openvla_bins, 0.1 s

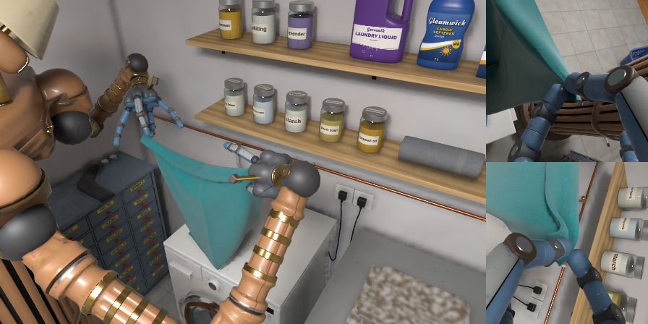R 40 32 1032, -29 -2 96, 64 -74 19, 1, tips 0 -7 177, 116 0 177, 0 14 178, -124 0 174. L -328 -100 1242, 23 92 -30, -11 -28 -95, 0, tips 0 11 176, 116 0 177, 3 -9 175, -115 0 177. Camera 2014, -3 -84 -55

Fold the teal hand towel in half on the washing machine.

128 121 123 128 128 128 0 128 128 128 128 128 128 128 128 128 128 128 128 128 121 124 128 128 128 0 128 128 128 128 128 128 128 128 128 128 128 128
